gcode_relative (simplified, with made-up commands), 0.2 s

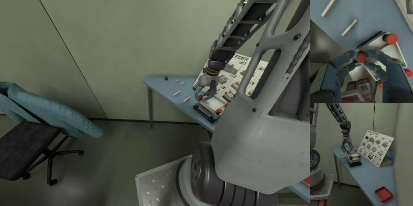R 647 -231 117, 0 0 -100, -30 -95 0, 31, tips 19 -23 147, 18 24 146, -18 23 147, -18 -23 146. Base. Camera 307 166 527, 66 -21 -73, -30 -95 0

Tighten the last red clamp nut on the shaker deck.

G91 G1 X-2.7 Y-3.1 Z0.0 A0.0 B0.0 C23.3 S31.2
